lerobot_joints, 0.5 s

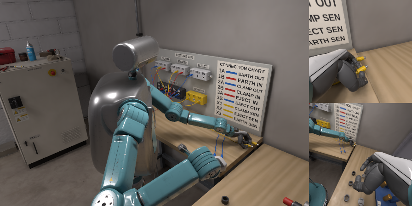R joints -27 59 51 127 104 -80 0, 312 -352 230, -18 39 -91, 91 42 0, 9, tips 18 30 106, 18 65 108, 6 43 74. L joints 47 -1 -31 46 -9 -37 88, 695 80 -3, 37 -49 -79, -80 -60 0, 3, tips 18 -33 105, 18 -59 107, 7 -44 71. Torso joints 316. Base. Camera 119 -934 790, 3 91 -41, 100 -7 -6
{"right_j1.pos": -26.9, "right_j2.pos": 58.6, "right_j3.pos": 50.6, "right_j4.pos": 126.9, "right_j5.pos": 103.5, "right_j6.pos": -80.4, "right_j7.pos": -0.3, "right_grip.pos": 10, "right_thumb_x.pos": 17.7, "right_thumb_y.pos": 29.8, "right_thumb_z.pos": 106.3, "right_index_x.pos": 17.9, "right_index_y.pos": 64.7, "right_index_z.pos": 108.1, "right_middle_x.pos": 6.0, "right_middle_y.pos": 43.5, "right_middle_z.pos": 73.7, "left_j1.pos": 47.4, "left_j2.pos": -1.2, "left_j3.pos": -31.1, "left_j4.pos": 45.6, "left_j5.pos": -8.6, "left_j6.pos": -36.7, "left_j7.pos": 88.3, "left_grip.pos": 3, "left_thumb_x.pos": 18.2, "left_thumb_y.pos": -33.1, "left_thumb_z.pos": 105.0, "left_index_x.pos": 18.4, "left_index_y.pos": -58.6, "left_index_z.pos": 106.8, "left_middle_x.pos": 6.7, "left_middle_y.pos": -43.6, "left_middle_z.pos": 71.4, "t1.pos": 316.2, "forward.pos": 0.0, "left.pos": 0.0, "turn_left.pos": 0.0}

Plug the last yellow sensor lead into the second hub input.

{"right_j1.pos": -26.9, "right_j2.pos": 58.7, "right_j3.pos": 50.6, "right_j4.pos": 126.9, "right_j5.pos": 103.5, "right_j6.pos": -80.4, "right_j7.pos": -0.2, "right_grip.pos": 10, "right_thumb_x.pos": 17.8, "right_thumb_y.pos": 29.8, "right_thumb_z.pos": 106.3, "right_index_x.pos": 17.1, "right_index_y.pos": 65.2, "right_index_z.pos": 108.2, "right_middle_x.pos": 5.7, "right_middle_y.pos": 43.8, "right_middle_z.pos": 73.6, "left_j1.pos": 47.4, "left_j2.pos": -1.3, "left_j3.pos": -31.1, "left_j4.pos": 45.4, "left_j5.pos": -8.6, "left_j6.pos": -36.5, "left_j7.pos": 88.3, "left_grip.pos": 0, "left_thumb_x.pos": 18.2, "left_thumb_y.pos": -39.4, "left_thumb_z.pos": 103.1, "left_index_x.pos": 19.5, "left_index_y.pos": -51.1, "left_index_z.pos": 104.4, "left_middle_x.pos": 6.7, "left_middle_y.pos": -43.6, "left_middle_z.pos": 65.7, "t1.pos": 316.1, "forward.pos": 0.0, "left.pos": 0.0, "turn_left.pos": 0.0}
